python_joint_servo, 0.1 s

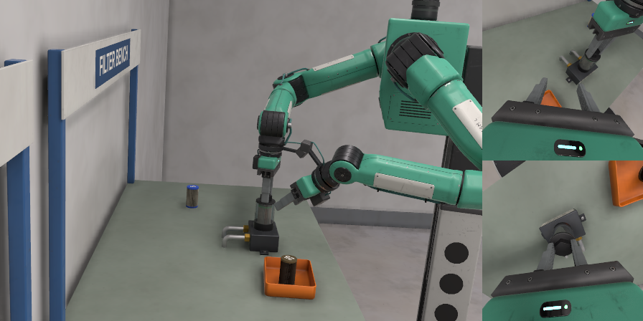R joints 67 -8 -98 84 -112 83 94, 421 195 966, 0 0 -100, -1 100 0, 33. L joints -48 30 25 137 -118 50 -31, 337 353 1006, 65 -38 -65, -50 -87 1, 62. Torso joints 820. Camera 152 1789 1468, 21 -95 -24, -97 -23 7
right.servo_j([1.175, -0.142, -1.712, 1.468, -1.961, 1.455, 1.649])
right.gripper.move(0.033)
left.servo_j([-0.834, 0.524, 0.444, 2.386, -2.056, 0.865, -0.549])
left.gripper.move(0.062)
torso.move(0.820)

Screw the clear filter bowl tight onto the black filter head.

right.servo_j([1.174, -0.142, -1.709, 1.469, -1.962, 1.460, 1.677])
right.gripper.move(0.000)
